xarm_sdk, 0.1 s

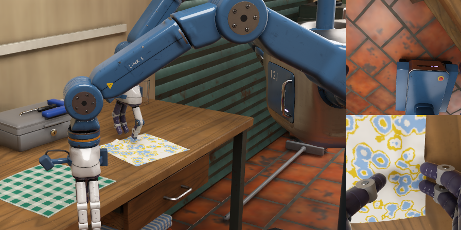R 494 -359 37, 2 -3 -100, 48 -88 4, 38, tips 0 -29 145, 12 27 147, -12 26 147. L 660 225 70, 0 0 -100, 0 -100 0, 126, tips 0 75 145, 12 -74 147, -12 -74 147. Camera 717 1200 567, -21 -93 -29, -98 22 1
right.set_servo_cartesian([493.5, -359.1, 37.1, 177.9, -0.3, 28.7])
right.set_gripper_position(257)
right.move_thumb(0.0, -28.8, 145.2)
right.move_index(11.5, 27.0, 147.1)
right.move_middle(-11.5, 25.8, 146.8)
left.set_servo_cartesian([660.0, 225.1, 69.9, -180.0, 0.0, 0.0])
left.set_gripper_position(850)
left.move_thumb(0.0, 75.2, 145.4)
left.move_index(11.5, -74.1, 146.5)
left.move_middle(-11.5, -74.1, 146.5)

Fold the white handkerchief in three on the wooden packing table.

right.set_servo_cartesian([496.7, -365.2, 30.8, 178.9, -0.2, 28.8])
right.set_gripper_position(263)
right.move_thumb(0.0, -28.5, 145.4)
right.move_index(11.5, 28.1, 147.0)
right.move_middle(-11.5, 26.5, 147.1)
left.set_servo_cartesian([660.2, 225.2, 70.1, -180.0, -0.1, 0.0])
